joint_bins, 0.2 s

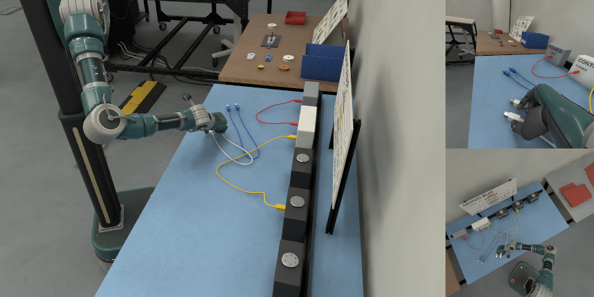R joints 3 50 -32 97 82 -35 -12, 426 -151 28, -15 46 -87, 91 40 6, 13, tips 15 27 124, 15 66 125, 6 43 74, -10 40 66, -21 39 59. Torso joints 817. Base. Camera 276 -1286 845, 13 77 -63, 98 -19 -3

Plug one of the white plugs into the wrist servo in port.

128 123 127 121 131 129 120 33 128 128 128 128 128 128 128 128 128 128 128 128 128 128 128 128 128 128 128
